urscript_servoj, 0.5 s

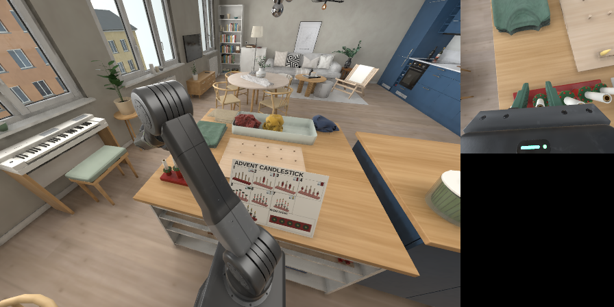R joints -62 48 73 -34 52 -94, 492 484 217, 48 -4 -88, -8 -100 0, 34. Torso joints 544. Base. Head 15 40. Camera -87 24 755, 74 19 -64, 25 -97 0
servoj([-1.0774, 0.8308, 1.2790, -0.5901, 0.9062, -1.6377])
rq_move(176)
set_torso([0.544])
set_base([0.000, 0.000, 0.0000])
set_head([0.2562, 0.7000])

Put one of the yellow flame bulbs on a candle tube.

servoj([-0.8794, 0.7671, 1.4297, -0.5101, 0.8090, -1.7348])
rq_move(178)
set_head([0.2532, 0.6995])
